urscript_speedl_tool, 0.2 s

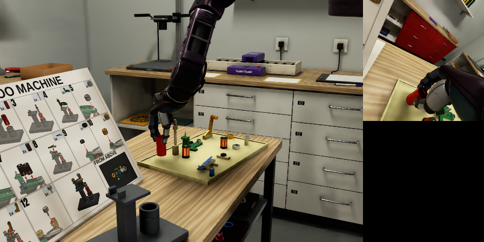R -57 329 1011, 0 100 0, -60 0 80, 18, tips 13 22 104, 20 52 105, 6 52 105, -8 34 48, -18 35 43. Base. Camera 402, 0 27 96, 100 0 0

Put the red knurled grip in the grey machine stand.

speedl(in_tool([0.018, -0.026, -0.083, 0.01, 0.00, -0.04]), a=5)
rq_move(245)
set_thumb([0.000, 0.000, 0.000])
set_index([0.000, 0.000, 0.000])
set_middle([0.000, 0.000, 0.000])
set_ring([0.000, 0.000, 0.000])
set_little([0.000, 0.000, 0.000])
set_base([0.000, 0.000, 0.00])
